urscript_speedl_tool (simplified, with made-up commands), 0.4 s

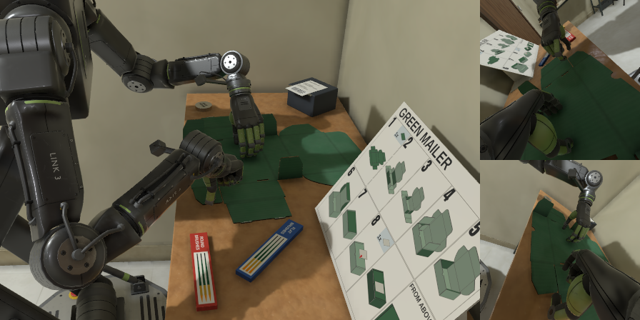R -40 600 833, 4 99 12, 31 -12 94, 30, tips 16 15 107, 16 78 108, 6 43 74, -10 40 66, -22 39 60. L 12 605 1050, 1 100 -1, -29 1 96, 59, tips 15 -10 123, 21 -84 125, 4 -84 125, -12 -85 122, -28 -87 109. Base. Camera 1422, 1 52 85, 100 -2 0

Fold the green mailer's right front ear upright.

right: speedl(in_tool([-0.001, -0.003, 0.012, 0.00, 0.00, 0.00]), a=5)
right: rq_move(176)
right: set_thumb([0.000, 0.000, 0.000])
right: set_index([0.000, 0.000, 0.000])
right: set_middle([0.000, 0.000, 0.000])
right: set_ring([0.000, 0.000, 0.000])
right: set_little([0.000, 0.000, 0.000])
left: speedl(in_tool([0.000, 0.000, 0.000, 0.00, 0.00, 0.00]), a=5)
left: rq_move(91)
left: set_thumb([0.002, 0.001, 0.002])
left: set_index([0.000, 0.000, 0.000])
left: set_middle([0.000, 0.000, 0.000])
left: set_ring([0.000, 0.000, 0.000])
left: set_little([0.000, 0.000, 0.000])
set_base([0.000, 0.000, 0.000])
